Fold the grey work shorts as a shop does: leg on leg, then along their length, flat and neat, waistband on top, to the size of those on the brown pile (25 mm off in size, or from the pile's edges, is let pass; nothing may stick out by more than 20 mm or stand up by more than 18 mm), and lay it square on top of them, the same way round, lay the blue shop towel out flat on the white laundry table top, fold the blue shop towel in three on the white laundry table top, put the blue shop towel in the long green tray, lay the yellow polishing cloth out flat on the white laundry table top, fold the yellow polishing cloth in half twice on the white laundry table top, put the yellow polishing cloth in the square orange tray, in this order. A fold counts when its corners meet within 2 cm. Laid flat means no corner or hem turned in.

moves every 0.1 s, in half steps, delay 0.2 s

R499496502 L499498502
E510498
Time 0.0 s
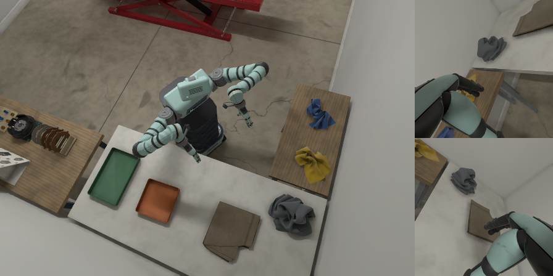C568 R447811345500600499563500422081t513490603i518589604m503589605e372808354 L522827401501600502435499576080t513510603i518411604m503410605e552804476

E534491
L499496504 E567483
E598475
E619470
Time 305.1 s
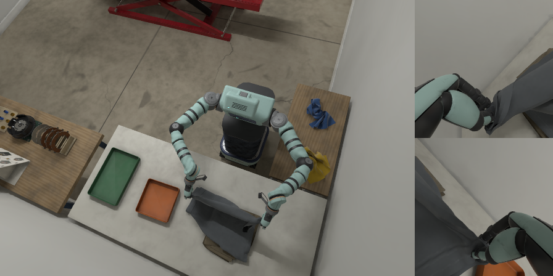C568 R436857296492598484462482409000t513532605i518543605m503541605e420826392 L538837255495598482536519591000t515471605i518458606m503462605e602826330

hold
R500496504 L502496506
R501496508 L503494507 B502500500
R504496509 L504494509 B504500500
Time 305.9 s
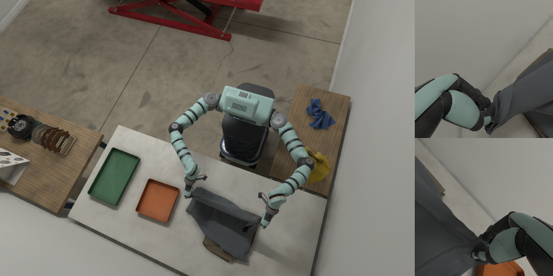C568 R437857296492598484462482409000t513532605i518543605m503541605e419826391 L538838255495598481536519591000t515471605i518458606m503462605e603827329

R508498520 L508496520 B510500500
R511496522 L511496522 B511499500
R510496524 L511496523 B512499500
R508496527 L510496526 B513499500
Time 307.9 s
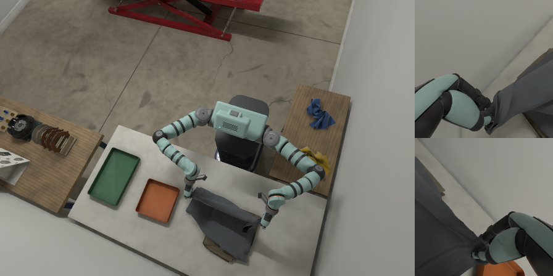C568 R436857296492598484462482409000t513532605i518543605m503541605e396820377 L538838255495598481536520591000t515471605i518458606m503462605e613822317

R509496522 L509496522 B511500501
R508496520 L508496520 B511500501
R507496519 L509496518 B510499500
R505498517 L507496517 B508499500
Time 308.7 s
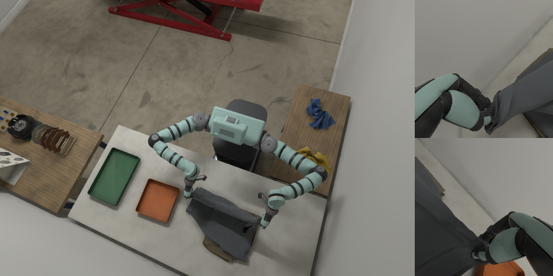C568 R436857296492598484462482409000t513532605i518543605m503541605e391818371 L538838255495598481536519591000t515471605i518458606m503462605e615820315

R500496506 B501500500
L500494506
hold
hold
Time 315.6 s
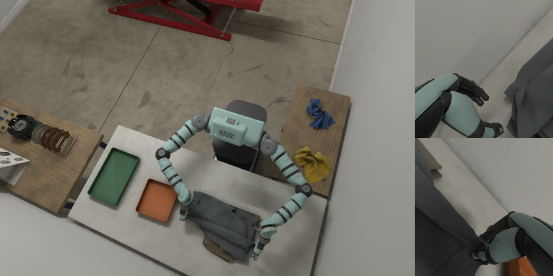C568 R425884267496600492461491408000t513532605i518543605m503541605e398836355 L530873219492597477536525590040t513487604i517434605m504434605e600841298

L518462497
L514460509e504480505
L515458522
L518456534
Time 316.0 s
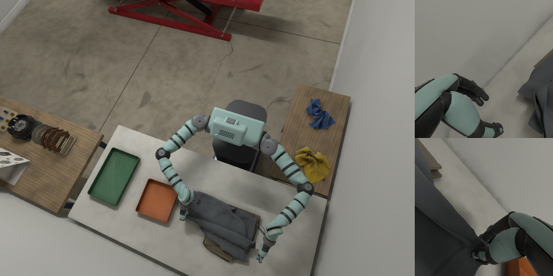C568 R425884267496600492461491408000t513532605i518543605m503541605e398836355 L535866216492597477536525590040t513487604i517434605m504434605e601838299

L515458539
L510464535
L506474526
L501484514
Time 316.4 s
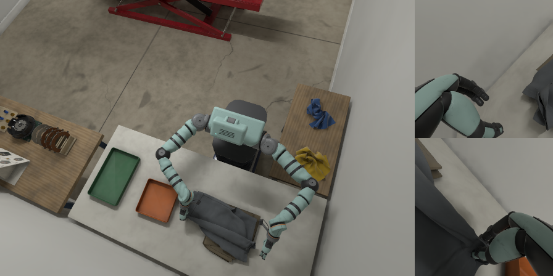C568 R425884267496600492461491408000t513532605i518543605m503541605e398836355 L539857222492597476536525590040t513487604i517434605m504434605e606832303

hold
hold
hold
L503502501502502506500
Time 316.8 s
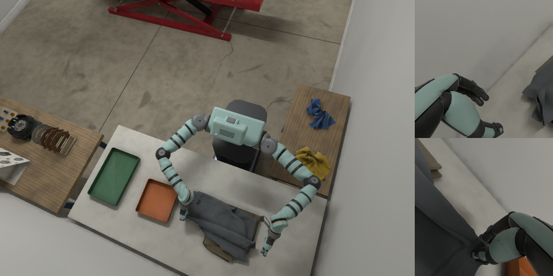C568 R425884267496600492461491408000t513532605i518543605m503541605e398836355 L540854226492597477536525590040t513487604i517434605m504434605e608830305

L506510500504504511500
L511516496507506519500
L515520494510506524500
L515520494510506526500
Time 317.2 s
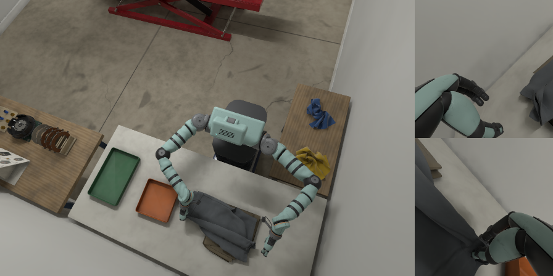C568 R425884267496600492461491408000t513532605i518543605m503541605e398836355 L541856225486597480536524590040t513487604i518434605m504434605e609830306

L513520495510506524500
L512520497510508524500
L510520498510508526500
L511520496508506527500
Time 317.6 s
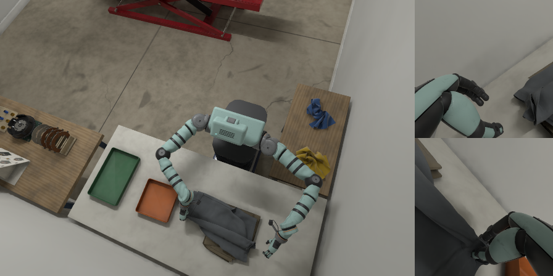C568 R425884267496600492461491408000t513532605i518543605m503541605e398836355 L544861224467594489536524590040t513487604i518434605m504434605e612833307

L512522493508506525500
L513524495510508524500
L511524496510508524500
L511524496510506526500
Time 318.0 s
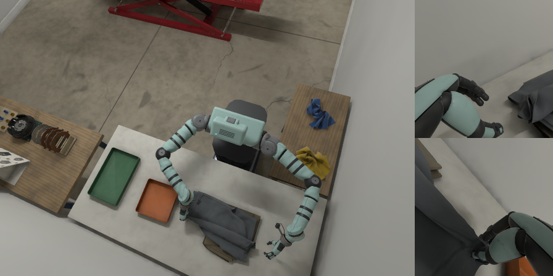C568 R425884267496600492461491408000t513532605i518543605m503541605e398836355 L546866222448586498536524590040t513487604i518434605m504434605e613839308

L511524496510506526500
L512524497510508524500
L512522497510508524500e473558487
L508518499507504519500
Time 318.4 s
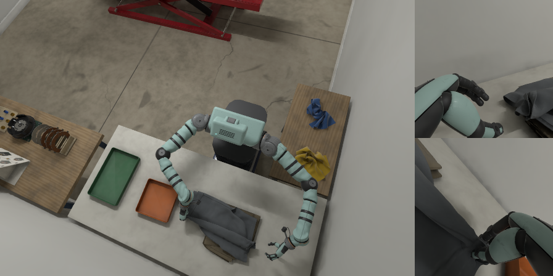C568 R425884267496600492461491408000t513532605i518543605m503541605e398836355 L549872221433574508537524590040t513487604i518434605m504434605e611849306

L504512499505502513500
L501502502
hold
hold
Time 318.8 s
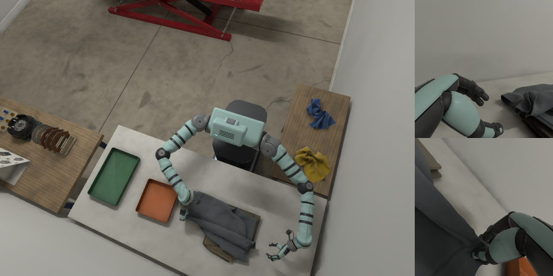C568 R425884267496600492461491408000t513532605i518543605m503541605e398836355 L550876220424564514537524590040t513487604i518434605m504434605e607858305

hold
L494494502496504500500e481514490
L489492500489510500500
L489492500484512498500e470520484
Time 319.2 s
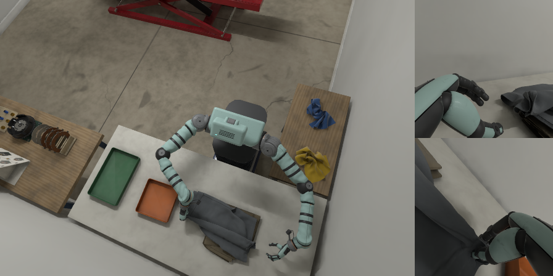C568 R425884267496600492461491408000t513532605i518543605m503541605e398836355 L550876220424564514537524590040t513487604i518434605m504434605e607858305

L487492501481514497500
L483490500480516497500e462518481
L481488501480514497500
L482490503480514497500e460514481
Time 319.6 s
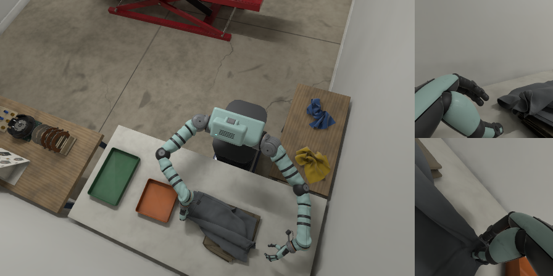C568 R425884267496600492461491408000t513532605i518543605m503541605e398836355 L548875219427567514546534582040t513487604i518434605m504434605e602862302

L480488504480516497500
L478494504480516497500
L480496504480516497500
L480496504481516497500
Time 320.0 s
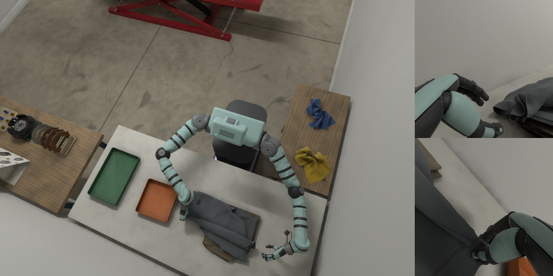C568 R425884267496600492461491408000t513532605i518543605m503541605e398836355 L544874219429570511556545569040t513487604i518434605m504434605e595865299

L479492506480514497500
L479492506480514497500
L481494505480516497500
L479494506480516497500e458494482
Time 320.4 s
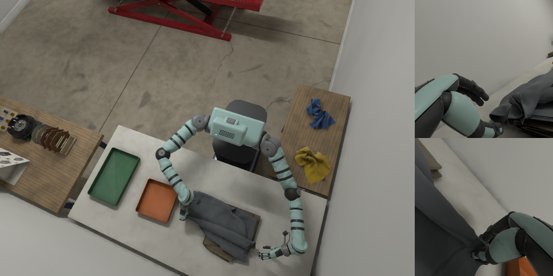C568 R425884267496600492461491408000t513532605i518543605m503541605e398836355 L540874219432572508564554554040t513487604i518434605m504434605e590864297

L477496507481514497500
L477496507481514497500
L480494508480516497500
L480494508480516497500
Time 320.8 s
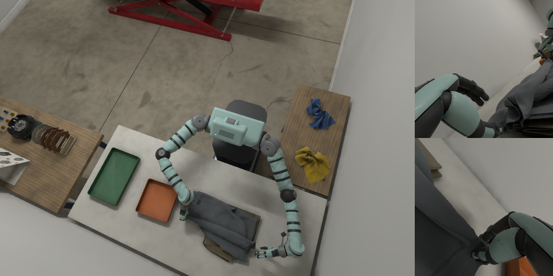C568 R425884267496600492461491408000t513532605i518543605m503541605e398836355 L535874219434575505571560538040t513487604i518434605m504434605e583864294

L479496506482514498500
L475498508
L474500510497502499500
L475504512
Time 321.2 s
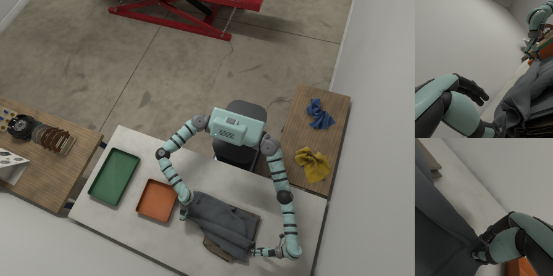C568 R425884267496600492461491408000t513532605i518543605m503541605e398836355 L531874219435576502574563521040t513487604i518434605m504434605e577860291

L475504512
L480504510
L486502508
hold
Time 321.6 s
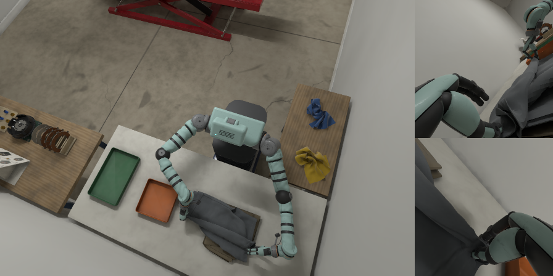C568 R425884267496600492461491408000t513532605i518543605m503541605e398836355 L526876221435576502575563520040t513487604i518434605m504434605e576864292

hold
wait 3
L498496507
hold
hold
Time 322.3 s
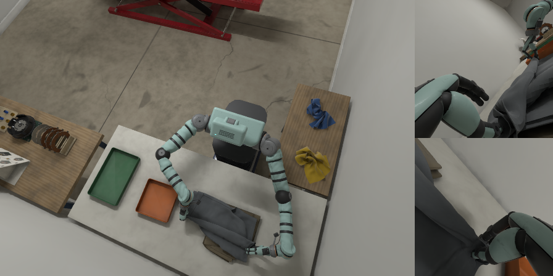C568 R425884267496600492461491408000t513532605i518543605m503541605e398836355 L524877221435576502575563520040t513487604i518434605m504434605e576865292

hold
L497496508
L494496511
L492494512
L490494513
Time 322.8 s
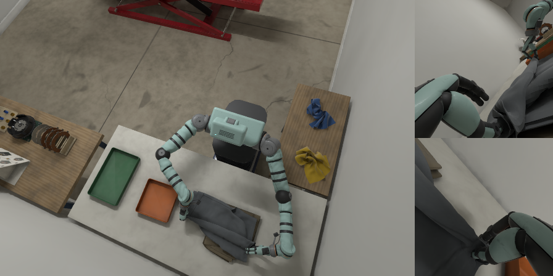C568 R425884267496600492461491408000t513532605i518543605m503541605e398836355 L524877221435576502575563521040t513487604i518434605m504434605e577866293

L488494513
L487492511
L491494510
L495496509
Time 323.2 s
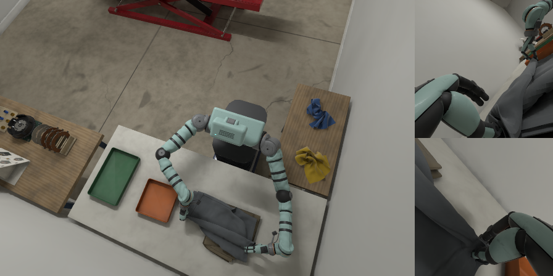C568 R425884267496600492461491408000t513532605i518543605m503541605e398836355 L522876223435576502575563521040t513487604i518434605m504434605e578868294

hold
hold
L498496507t500497500i500503500m500503500
Lt500495500i500505500m500505500
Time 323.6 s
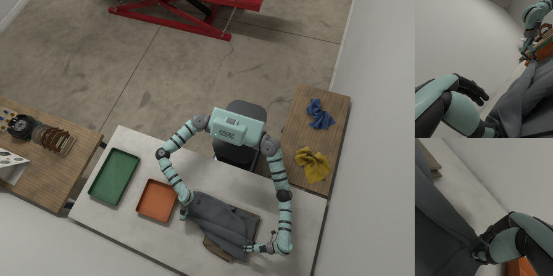C568 R425884267496600492461491408000t513532605i518543605m503541605e398836355 L521876224435576502575563520040t513487604i518434605m504434605e578869294

L499496509i500505500
L497496510t500496500i500505500m500505500
L499496509t500496500i500505500m500505500
L499496509t500496500i500505500m500505500
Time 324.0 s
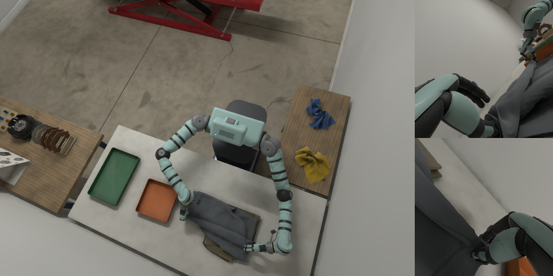C568 R425884267496600492461491408000t513532605i518543605m503541605e398836355 L521876225435576502575563520031t513483604i517439605m504439605e579870295

L499498509t500496500i500505500m500505500
Lt500496500i500505500m500505500
L500496506t500496500i500505500m500505500
Lt500496500i500505500m500505500
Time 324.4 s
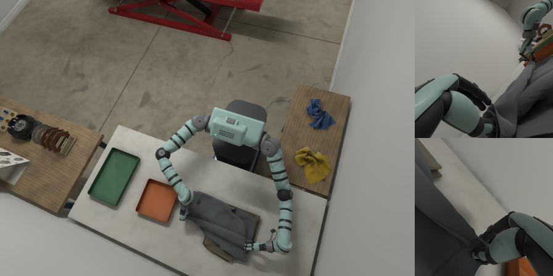C568 R425884267496600492461491408000t513532605i518543605m503541605e398836355 L521877226435576502575563521021t513479604i517445605m504445605e580871296

Lt500496500i500506500m500505500
Lt500495500i500506500m500505500
Lt500495500i500506500m500505500
Lt500495500i500506500m500505500
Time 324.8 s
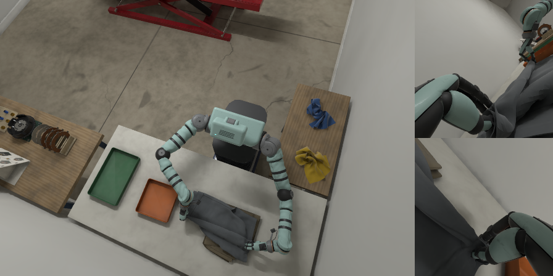C568 R425884267496600492461491408000t513532605i518543605m503541605e398836355 L521876227435576502575563520010t513474605i517452606m504451605e580871296

Lt500495500i500507499m500505500
Lt500494500i500507498m500506500
Lt500493499m500506499
Lm500503499
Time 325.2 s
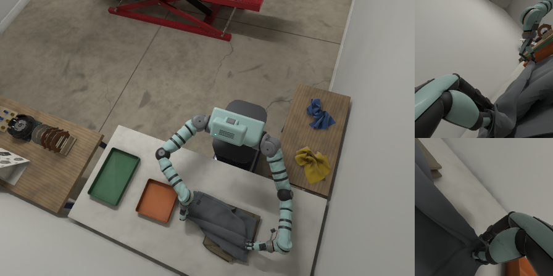C568 R425884267496600492461491408000t513532605i518543605m503541605e398836355 L521876227435576502575563520002t513471605i518457606m504456606e580871296

Lt502479492i498514494m500507496
Lt504467484i497521489m501511493
Lt505462479i496525486m501513492
Lt505463479
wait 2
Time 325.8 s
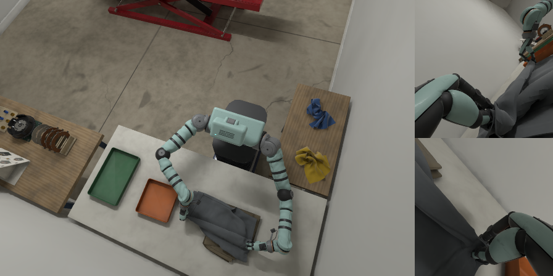C568 R425884267496600492461491408000t513532605i518543605m503541605e398836355 L521876227435576502575563520000t513470605i518458606m503460605e580871296

hold
hold
Le486502497
Le466514496
L497496503e447520497
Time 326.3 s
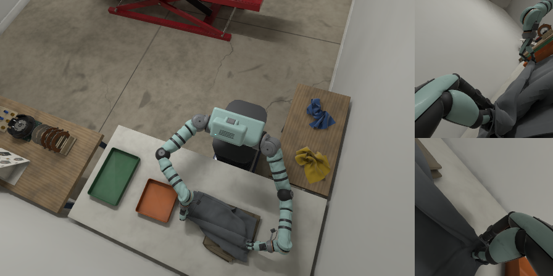C568 R425884267496600492461491408000t513532605i518543605m503541605e398836355 L521876227435576502575563520000t513469605i518458605m504462604e580871296

L497496503e440516496
Le438510496
Le438504495
Le437494493
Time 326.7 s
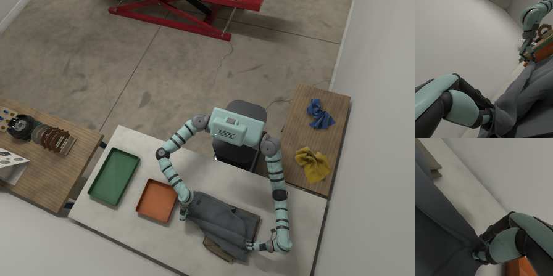C568 R425884267496600492461491408000t513532605i518543605m503541605e398836355 L521876226435576502575563520000t513469605i518458605m504462604e572876296

Le437486493
Le439478492
Le441472491
L500494504e444464490
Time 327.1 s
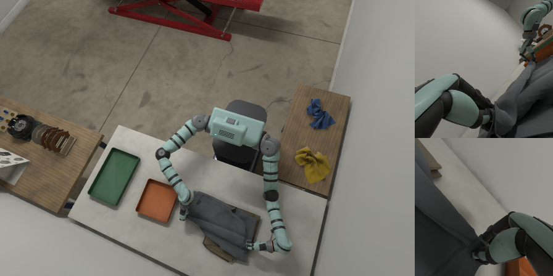C568 R425884267496600492461491408000t513532605i518543605m503541605e398836355 L521876226435576502574564521000t513469605i518458605m504462604e558876296

L500494504499500498500e451458489
Le458452491
Le464448491
Le472446489
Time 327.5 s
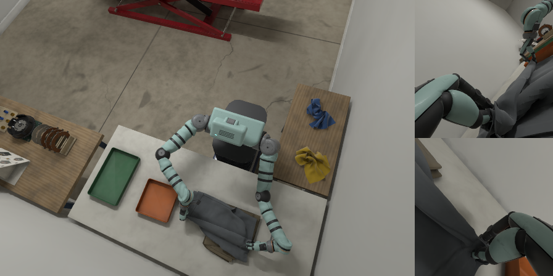C568 R425884267496600492461491408000t513532605i518543605m503541605e398836355 L521877226435576502574564521000t513469605i518458605m504462604e546870294

Le484456491
hold
L500496506
hold
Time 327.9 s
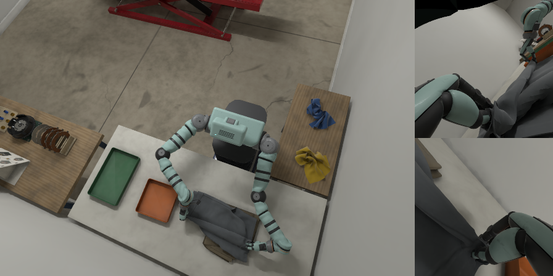C568 R425884267496600492461491408000t513532605i518543605m503541605e398836355 L520877226435576502574564521000t513469605i518458605m504463604e539859292

hold
hold
hold
L502494506e513516501
Le523538504
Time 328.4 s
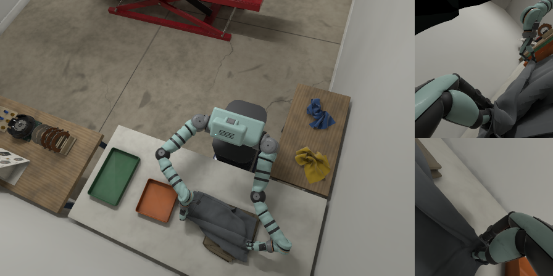C568 R425884267496600492461491408000t513532605i518543605m503541605e398836355 L520877226435576502575563521000t513469605i518458605m504463604e539858292

Le531550507
Le537550507
L500496504e546544508
Le550538506
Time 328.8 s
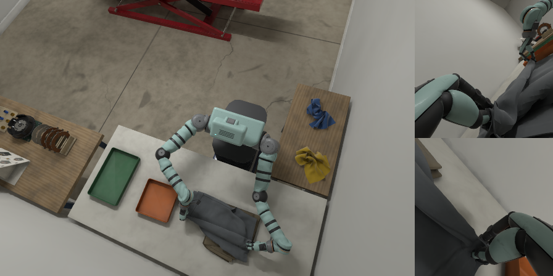C568 R425884267496600492461491408000t513532605i518543605m503541605e398836355 L521876226436577502575563520000t513469605i518458605m504463604e542865293

Le552532505
L500496504500500500500
hold
L497496503499500498500
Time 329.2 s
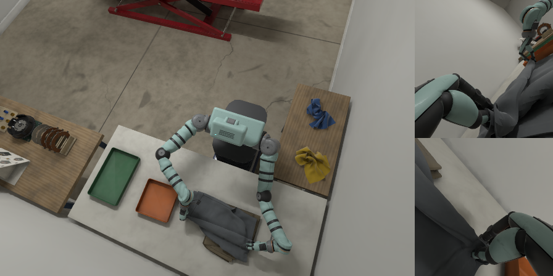C568 R425884267496600492461491408000t513532605i518543605m503541605e398836355 L521876226436577502575563520000t510467604i518459605m504461604e549872295

hold
hold
L502494506
R500492504 L500486506
R500488506 L500476504
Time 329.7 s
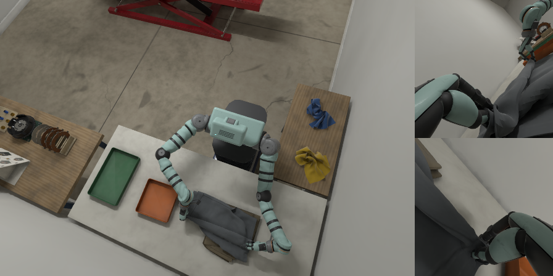C568 R425884267496600492461491408000t513532605i518543605m503541605e398836355 L521876226436577501576562520000t510467604i518459605m504461604e549872294

R504484509 L501466504
R504480511 L502460506
R504480511 L502458506
R504480509 L501458504
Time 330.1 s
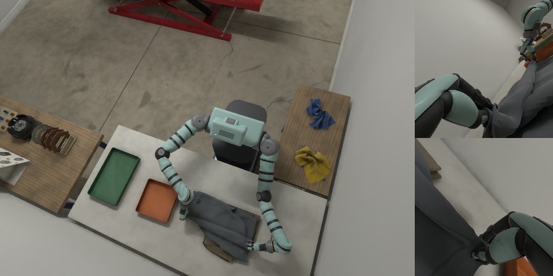C568 R425882268496600492461491408000t513532605i518543605m503541605e397835356 L521872226436577501576562520000t510467604i518459605m504461604e549870294

R502478510 L503458503
R503478512 L503458503
R505480513 L503458503
R504480511 L503460503
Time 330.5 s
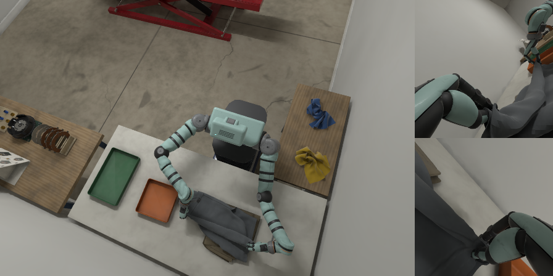C568 R426878270496600492461491408000t513532605i518543605m503541605e397833357 L521864226436577501576562520000t510467604i518459605m504461604e549866292

R503482507 L503470503
R502488506 L502478506
R501492504 L502486506
hold
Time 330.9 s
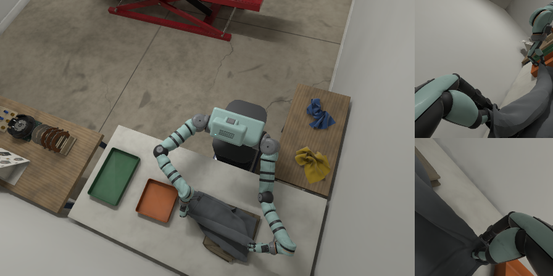C568 R427875271496600492461491408000t513532605i518543605m503541605e396830358 L522856226436577502576562520000t510467604i518459605m504461604e550862291

hold
hold
hold
hold
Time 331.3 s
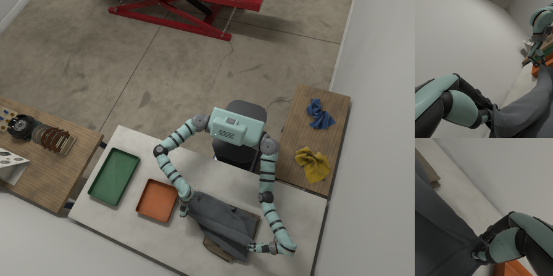C568 R427874271496600492461491408000t513532605i518543605m503541605e396830358 L522855226436577501576562520000t510467604i518459605m504461604e550862291

hold
R501494508 L502486506502498499500
R503490512 L503476507504494499500e493490498
R503484514498500501500 L506470510505490496500
R505482513 L508468514507488495500
R503482514498500501500 L508468514509488494500
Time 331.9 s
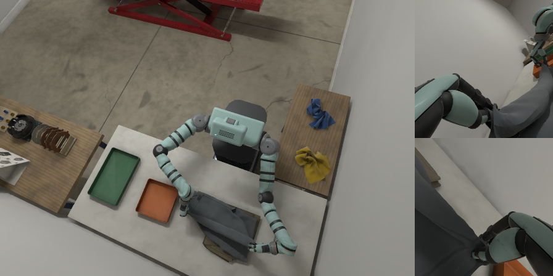C568 R428874272496600492461491408000t513532605i518543605m503541605e396829358 L522853226437577501576561523000t510467604i518459605m504461604e549861291

R504482516 L508470514509488494500
R505482519498500501500 L509472518510484492500
R507480523 L513474523512482491500
R507480523498500501500 L515474526512482491500e520518503
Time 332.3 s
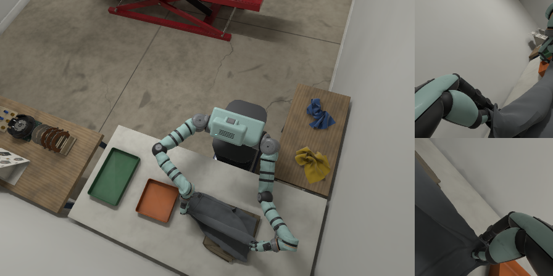C568 R428870275495599490462489408000t513532605i518543605m503541605e395827360 L524847228440580500576556534000t510467604i519459605m504461604e549862291

R509480522496500501500 L518478529512480491500
R510480524 L519480531512480493500e534520504
R508480525498500501500 L518480534512482493500
R510480524498500501500 L518484534512484493500
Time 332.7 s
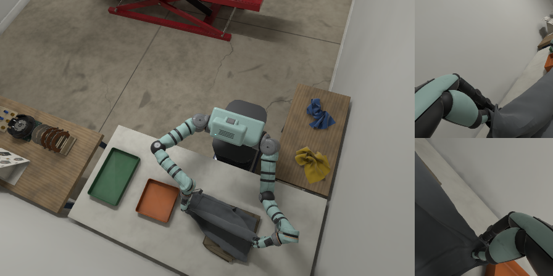C568 R430867280494599488462487409000t513532605i518543605m503541605e393825363 L527842233447585499573547550000t510466604i519459605m504461604e553866292

R510482524498500501500 L517486532510486494500
R508482525 L516486530510486494500
R508482527498500501500 L514486529509488494500
R510482526 L514484531509488494500e548500502
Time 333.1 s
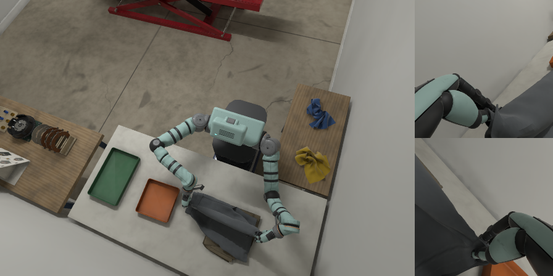C568 R432863285493599486462485409000t513532605i518543605m503541605e392822365 L530839240452588499568538563000t510466604i519459605m504461604e561870293

R510482524498500501500 L514486531509488494500e560496504
R510482524 L516488530509488494500
R508486527498500501500 L517488532507488495500
R506490521 L512490525507492495500
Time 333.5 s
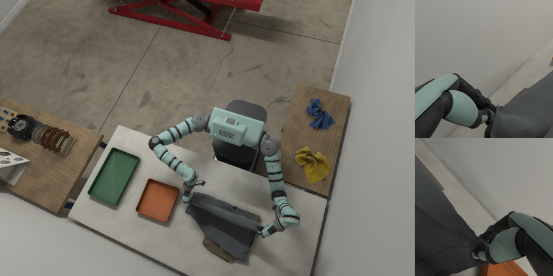C568 R434860290493599485462483409000t513532605i518543605m503541605e391820368 L533837246457590500563530572000t510466604i519459605m504461604e572870294

R503492514 L508492516506494498500
R501494508 L506494509
hold
hold
